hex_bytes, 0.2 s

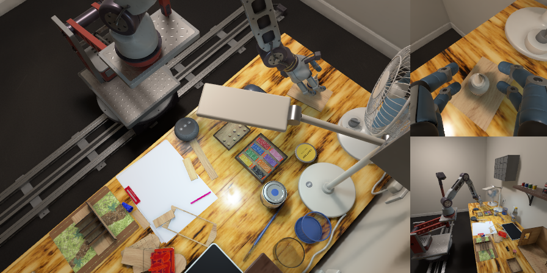R 341 911 596, 72 70 2, 2 0 -100, 62, tips 18 -39 147, 18 39 147, -18 39 147, -18 -39 146. Camera 980, -5 92 39, 100 6 0

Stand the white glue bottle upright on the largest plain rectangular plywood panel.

8038026CD800800800819800800800800800800800800800800800800
